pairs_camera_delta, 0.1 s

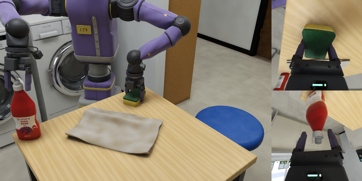R -374 -15 886, -7 98 18, 98 10 -19, 60. L -4 26 1184, 0 86 50, 89 23 -40, 59. Camera 638, 0 -86 -50

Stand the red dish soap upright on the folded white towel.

R: position x=+0 y=+0 z=+0 rotation rx=+0.0 ry=+0.0 rz=+0.0 grip=-40 | L: position x=-1 y=+0 z=+0 grip=-4
